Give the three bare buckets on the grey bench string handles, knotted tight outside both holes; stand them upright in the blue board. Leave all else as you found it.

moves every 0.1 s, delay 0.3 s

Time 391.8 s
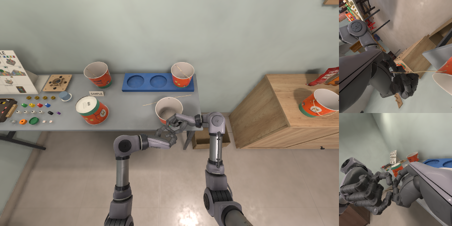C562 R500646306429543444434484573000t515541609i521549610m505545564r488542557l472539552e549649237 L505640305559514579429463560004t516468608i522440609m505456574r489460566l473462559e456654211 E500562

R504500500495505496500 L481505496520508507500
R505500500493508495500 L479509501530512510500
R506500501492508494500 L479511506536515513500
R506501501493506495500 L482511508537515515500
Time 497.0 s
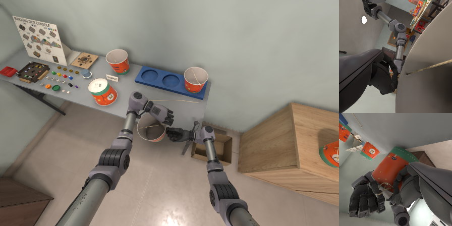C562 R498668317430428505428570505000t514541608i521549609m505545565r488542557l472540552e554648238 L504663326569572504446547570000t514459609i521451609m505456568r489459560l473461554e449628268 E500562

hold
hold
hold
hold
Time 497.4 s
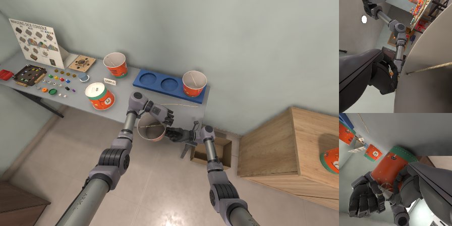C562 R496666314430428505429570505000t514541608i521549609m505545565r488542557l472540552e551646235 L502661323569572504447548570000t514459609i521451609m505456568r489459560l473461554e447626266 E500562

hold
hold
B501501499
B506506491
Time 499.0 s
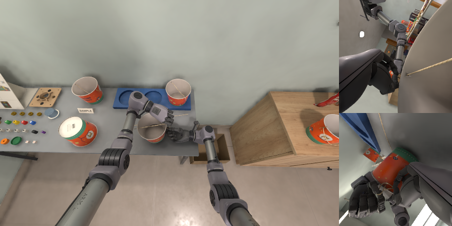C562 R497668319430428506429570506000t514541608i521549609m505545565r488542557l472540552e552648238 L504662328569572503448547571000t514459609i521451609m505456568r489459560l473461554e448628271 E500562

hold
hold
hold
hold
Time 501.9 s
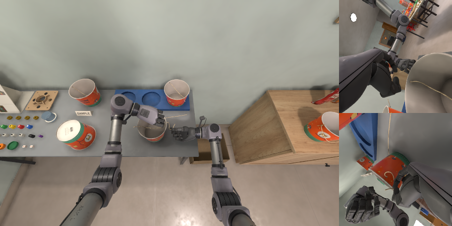C562 R500665312410457490456588515000t514541608i521549609m505545565r488542557l472540552e553651230 L484652318552581527420535549004t516467608i522440609m505456574r489460566l473462559e435643247 E500562

R507484505524492493500 L483490491485468503500
R506485505525491495500 L485492489485468503500
R503487504526490497500 L487495484485467502500
R500488502526490499500 L488498481486467502500
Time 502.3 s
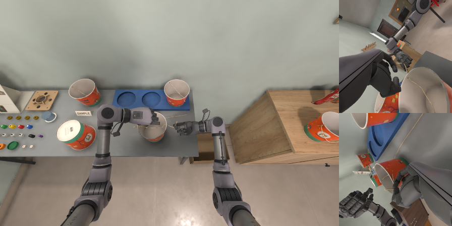C562 R503659313408476469464584540000t514541608i521549609m505545565r488542557l472540552e554649235 L475647315533589530406534502004t516467608i522440609m505456574r489460566l473462559e426647235 E500562

R499489500527489500500 L489500479486467502500
R499490500526489500500 L490501479487468502500
R499490501525490501500 L490501480488469502500
R498491500522491501500 L491501482489472501500
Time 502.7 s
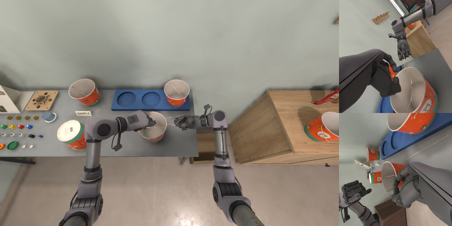C562 R504654314414494449458564564000t514541608i521549609m505545565r488542557l472540552e554647239 L469646307517596523417526451004t516467608i522440609m505456574r489460566l473462559e419649224 E500562

R498494499515493500500 L494501487492481501500
R499496500509496500500 L497500493495489501500
L499500497497495500500
R501500500501500500500
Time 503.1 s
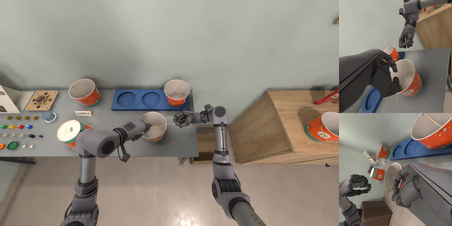C562 R504651313422511439448542574000t514541608i521549609m505545565r488542557l472540552e553646243 L465647299508599513442515420004t516467608i522440609m505456574r489460566l473462559e418650217 E500562

R500500500
hold
hold
hold
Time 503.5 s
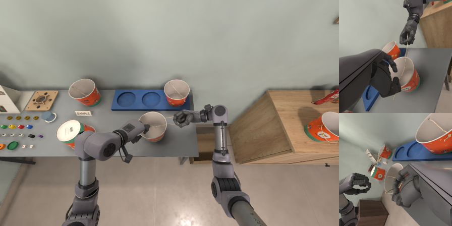C562 R504651313422514438447539575000t514541608i521549609m505545565r488542557l472540552e553646243 L465647298507599511446513417004t516467608i522440609m505456574r489460566l473462559e419650217 E500562

Lt500500501i500499502
Lt500505506i501491510m500500510r500501504l500500501
Lt499519515i502474516m500492530r500499522l501503513
Lt499537515i503464513m500464547r499475549l499492537
Lt500535509i503469505m500442540r496448551l493461548
Lt501527501i502479499m500447521r495436532l488439532
Lr497459509l488444507
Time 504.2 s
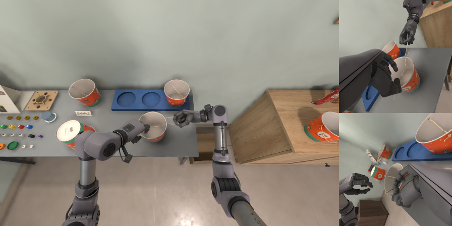C562 R504651313422514438447539575000t514541608i521549609m505545565r488542557l472540552e553646243 L465647298507599511446513417015t515473615i523430620m505456586r489462573l473463562e419650217 E500562

Lm500488499r498483499
Lr499492498l498489495
Ll499496498
hold
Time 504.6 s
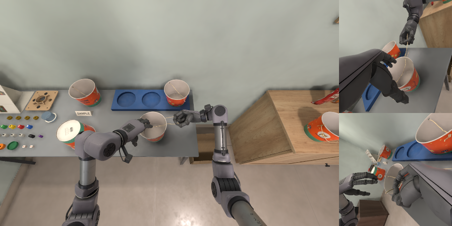C562 R504651313422514438447539575000t514541608i521549609m505545565r488542557l472540552e553646243 L465647298507599511446513417096t515510623i526396625m505398626r485401624l463410608e419650217 E500562

hold
hold
hold
hold
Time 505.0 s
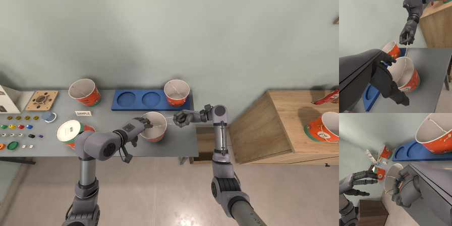C562 R504651313422514438447539575000t514541608i521549609m505545565r488542557l472540552e553646243 L465647298507599511446513417096t516512623i526395624m505394625r484394622l460398603e419650217 E500562

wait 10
Lt500498501i500502501m500501500r500501500
L500501500t499491501i499507501m500504500r500504500l501502502
L500502501t499487501i499510501m500507500r501507500l501505503
L500504501t500486501i499511500m500510500r501510500l502508504
L500506501t500488500i499510500m500511500r501511500l502508504
L500507501t500489500i499510500m500511500r501511500l502508503
L500507501t500489500i499511500m500511500r501511500l502509502
L501507501t500489500i499511500m500511500r501511500l502509501
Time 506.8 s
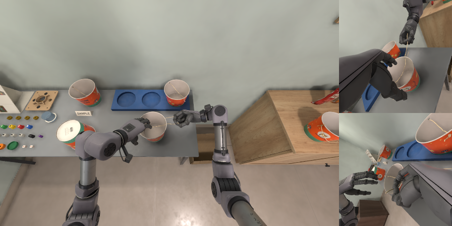C562 R504651313422514438447539575000t514541608i521549609m505545565r488542557l472540552e553646243 L465648299507599511445513417078t515498624i525407625m505402625r485403622l462404606e419651216 E500562

L501507501t500494500i499511500m500511500r501511500l502508500
L501507501t500497500i500505500m500511500r501511500l502507499
L500507501t500498500i500505500m500505500r500505500l502507499
L500508501t500498500m500505500r500505500l501503500
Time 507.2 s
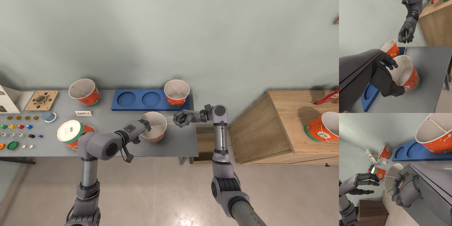C562 R504651313422514438447539575000t514541608i521549609m505545565r488542557l472540552e553646243 L465651299507599511446513417052t515485624i523420626m505416625r486417622l464417610e420651214 E500562

L500508501t500497500m500503500l501503500
L501509501t500499500i500502500m500501500
L501512501t500495499i500504499m500502499
L501520502t499500500i500501500m500500501
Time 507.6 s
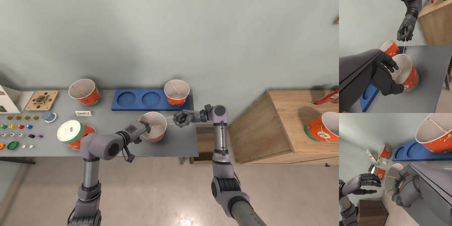C562 R504651313422514438447539575000t514541608i521549609m505545565r488542557l472540552e553646243 L465654299507599510446513417043t515483624i523426626m505424625r487424622l466424609e421652213 E500562

L501526503t500499500i500499500m500501500
L502527503
L502524502
L501516502
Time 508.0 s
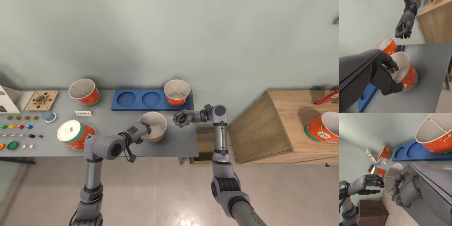C562 R504651313422514438447539575000t514541608i521549609m505545565r488542557l472540552e553646243 L465660300507599511445513417036t515479624i523429625m505427625r487426622l466426609e423652210 E500562

L501509501
L500504501
hold
L500500500
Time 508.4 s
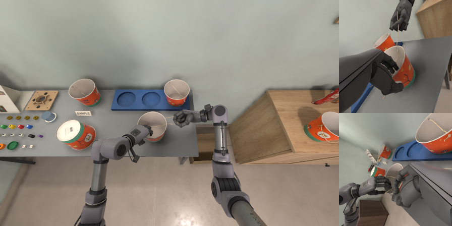C562 R504651313422514438447539575000t514541608i521549609m505545565r488542557l472540552e553646243 L466670301507599511445513417038t515480624i523427625m505427625r487426622l466426610e426653206 E500562

hold
hold
hold
Lt500497500i500504500m500503500r500503500l501503500
Lt500495500i500505500m500505500r500505500l501504500
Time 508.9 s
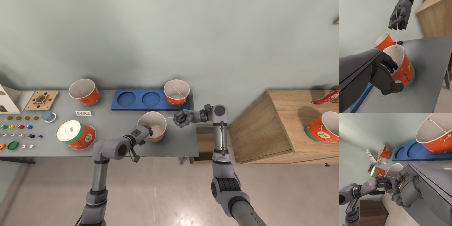C562 R504651313422514438447539575000t514541608i521549609m505545565r488542557l472540552e553646243 L466671301507599511446513417038t515480624i523427625m505427625r487426622l466426610e427653205 E500562

Li500505500l501504500
Lt500496500i500505500m500505500r500505500l501505500
Lt500496500i500505500m500505500r500505500l501505500
Lt500496500i500505500m500505500r500505500l501505500
Lt500496500i499505500m500505500r500505500l501505500
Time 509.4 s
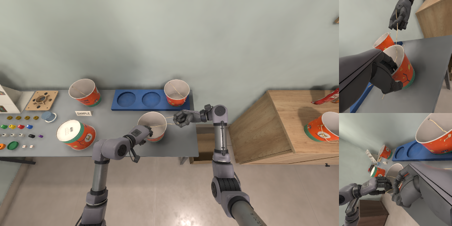C562 R504651313422514438447539575000t514541608i521549609m505545565r488542557l472540552e553646243 L466671301507599511446513417028t515475624i522432625m505432625r487432622l467431610e427653205 E500562

Lt500496500i499505500m500505500r500505500l501506500
Lt500496500i499505500m500505500r500505500l501506500
Lt500496500i499506500m500505500r500505500l501506500
Lt500496500i499506500m500505500r500505500l501506500
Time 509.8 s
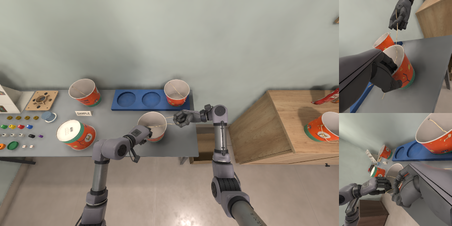C562 R504651313422514438447539575000t514541608i521549609m505545565r488542557l472540552e553646243 L466671301507599511446513417018t515471624i522438626m505438625r488437622l468436610e427653205 E500562

Lt500495500i499506500m500505500r500505500l501506500
Lt500495500i499506500m500505500r500505500l501505500
Lt500495500m500505500r500505500
Lt500495500
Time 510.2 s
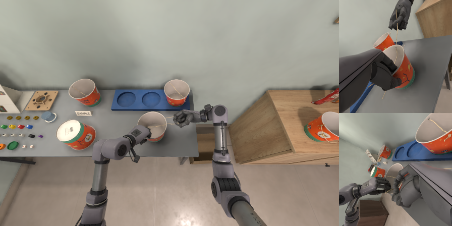C562 R504651313422514438447539575000t514541608i521549609m505545565r488542557l472540552e553646243 L466671301507599511446513417007t515466624i521445626m505444625r488443622l470444610e427653205 E500562

Lt500497499i500504499m500500499r500505500l501503500
Lt500494498i500505498m500500499r500505500l501505499
Ll500502499
Lt500492498i499507498m500502500l500502499
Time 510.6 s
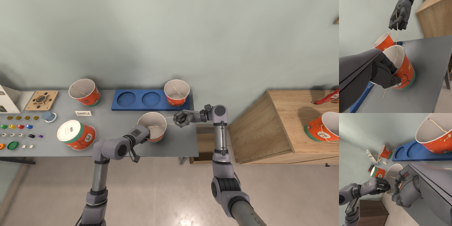C562 R504651313422514438447539575000t514541608i521549609m505545565r488542557l472540552e553646243 L466671301507599511445513417000t515463625i521448626m505449625r489449622l471447610e427653205 E500562

Ll500499500
hold
Lt501493498
hold
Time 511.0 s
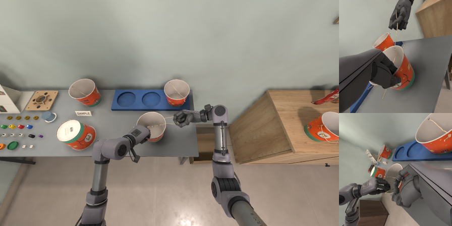C562 R504651313422514438447539575000t514541608i521549609m505545565r488542557l472540552e553646243 L466671301507599511446513417000t515462625i521448626m505449625r489452622l471450609e427653205 E500562

hold
hold
hold
hold
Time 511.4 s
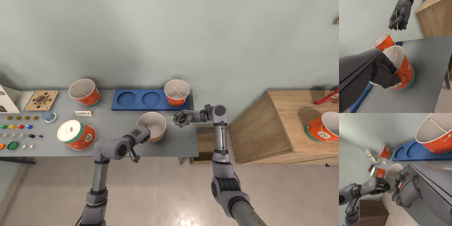C562 R504651313422514438447539575000t514541608i521549609m505545565r488542557l472540552e553646243 L466671301507599511446513417000t515462625i521449626m505450625r489452622l471449609e427653205 E500562

hold
R499500499501499500500 L498500500500504501500
R498500498502499500500 L496500501500508501500
R496500498504499500500 L491500504500515500500
R494500497506498500500 L488500506500521499500
R493500496507497500500 L486500508500524500500i500506498r500502499l499500500
R493500496506497499500 L486500509500525500500
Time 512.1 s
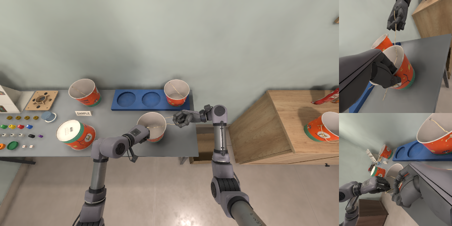C562 R503651313423515438446538576000t514541608i521549609m505545565r488542557l472540552e552646243 L465671301507599510439513422000t515462625i521449626m505450625r489452622l471449609e425653207 E500562

R493501496506498499500 L488500510500526500500
R493501496507498500500 L488500511500526500500
R493501495507497500500 L490500512500526500500
R493501495507497499500 L492500514500527500500
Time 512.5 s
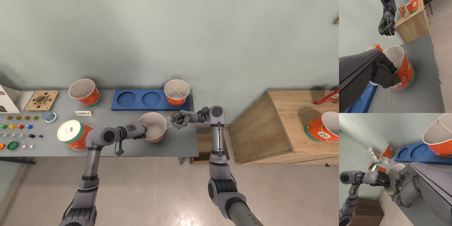C562 R500652311426522437444530577000t514541608i521549609m505545565r488542557l472540552e548646241 L459671305511599506413513453000t515462625i521449626m505450625r489453622l471449609e416649220 E500562

R493500495507497499500 L494500515500526500500
R493500495507497500500 L495500515500526501500
R493500496506497500500 L496500514500525501500
R494501497506498500500 L498500513500523500500
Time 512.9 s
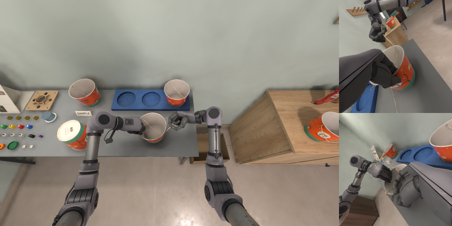C562 R498652309428529437441523577000t514541608i521549609m505545565r488542557l472540552e546646240 L455671310513599502402513486000t515462625i521449626m505450625r489453622l471449609e416646231 E500562

R495500497505498500500 L499500510500517500500
R497500497503499500500 L500500507500511501500t500494498i500504499r500501499
L499501503500505501500t500498500i500501500r500501500
Lt500501500i500499500r500499500
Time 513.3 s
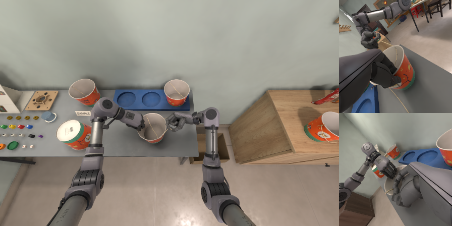C562 R495653307431535437438515577000t514541608i521549609m505545565r488542557l472540552e542647239 L454671316513599497403513522000t515462625i521449626m505450625r489453622l471449609e421638249 E500562

L500500500500500500500m500499500l500499500
Lt500501500i500499500m500498500r500498500l500498500
Lt500501500i500499500
Lt500503500i500497500m500496500r500497500l499496500
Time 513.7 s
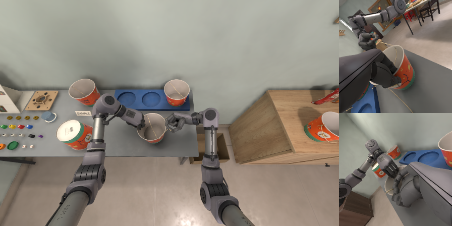C562 R495653307431535437438515577000t514541608i521549609m505545565r488542557l472540552e541647238 L454671317512599497404513527000t515464625i521448626m505450624r489452622l471448609e422637252 E500562

Lt500506499i501492499m500492500r499493500l498493500
Lt500508500i501489500m500489501r499487500l498490500
Lt500510500i501488500m500487501r498482501l497488500
Lt500509500i501490500m500489501r499489500l498491500
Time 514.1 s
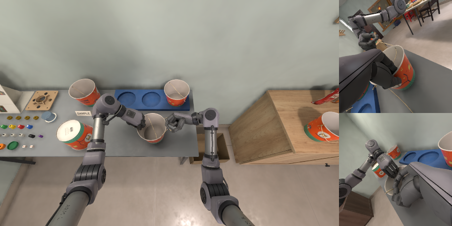C562 R495653307431535437438515577000t514541608i521549609m505545565r488542557l472540552e541647238 L454671317512599497404513527004t515466625i521446626m505447624r489450622l470445609e422637252 E500562

Lt500505500r499492499l498493500
Lt500501500
Lt500499500
Lr500499500
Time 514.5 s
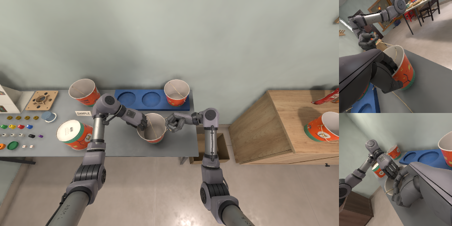C562 R495653307431535437438515577000t514541608i521549609m505545565r488542557l472540552e541647238 L454671317512599497404513527030t515477625i522432625m505432625r487433622l468432609e422637252 E500562

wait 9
L500499500
L500495500
L500490500
L499481499
L498474498500498500500
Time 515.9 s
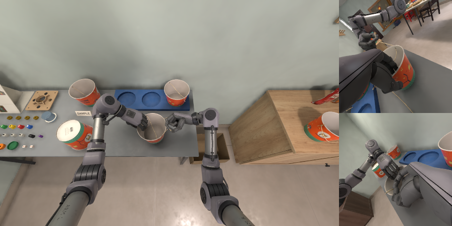C562 R495653307431535437438515577000t514541608i521549609m505545565r488542557l472540552e541647238 L454671317512599497404513527030t515476625i522431625m505431626r487431621l467430609e422637252 E500562

L495470495500492500500
R499500500 L492470490499487500500
L489473486499482500500
L487476484500480500500
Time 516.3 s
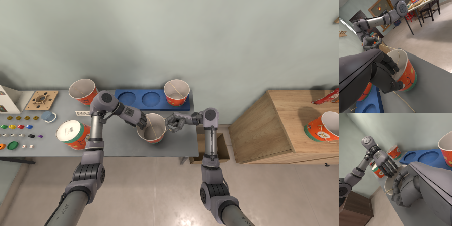C562 R495653307431535437438515577000t514541608i521549609m505545565r488542557l472540552e541647238 L453661316512599497404513524030t515476625i522431625m505431626r487431621l467430609e420636251 E500562

L490483487500484500500
L494489491500490499500
L498495497500495499500
L499498499
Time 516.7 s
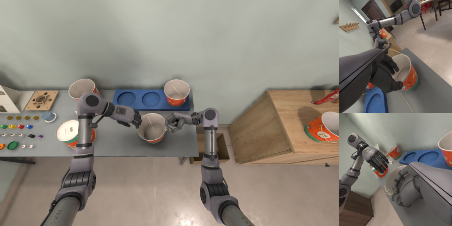C562 R494653307431535437438515577000t514541608i521549609m505545565r488542557l472540552e541647238 L449651311512599500401512502030t515476625i522431625m505431626r487431621l467430609e412638245 E500562

hold
hold
hold
hold
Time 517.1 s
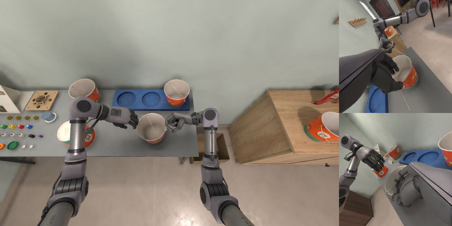C562 R494653307431535437438515577000t514541608i521549609m505545565r488542557l472540552e541647238 L448648309513599501401513492030t515476625i522431625m505431626r487431621l467430609e408638241 E500562

R501500500
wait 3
Li500499500
Lt500505501i501493502m500505497r500502499
Lt499517502i502481503m500518483r501516491l502508498
Lt500528500i503474501m500525465r502526473l505525486
Lt500529498i502475498m500519456r501526455l506531467
